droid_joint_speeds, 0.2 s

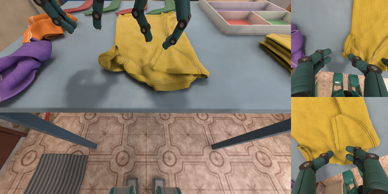R joints 108 36 -104 96 -77 62 11, 432 -30 82, 0 0 -100, -43 -90 0, 31, tips 0 -24 145, 12 24 146, -12 24 146. L joints 108 53 -106 102 -76 63 -20, 450 142 106, 0 0 -100, 10 -100 0, 42, tips 0 30 146, 12 -29 147, -12 -29 147. Torso joints 484. Base. Head 0 56. Camera 179 0 207, 56 0 -83, 0 -100 0

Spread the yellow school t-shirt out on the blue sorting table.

[0.02, 0.02, -0.04, 0.02, 0.02, -0.03, 0.52, 0.76, 0.000, -0.007, 0.000, 0.000, 0.002, 0.005, 0.000, 0.005, 0.000, 0.04, -0.03, -0.03, 0.04, 0.01, -0.03, 0.71, 0.67, 0.000, 0.000, 0.000, 0.000, 0.000, 0.000, 0.000, 0.000, 0.000, 0.000, 0.000, 0.000, 0.00, 0.00, 0.00]
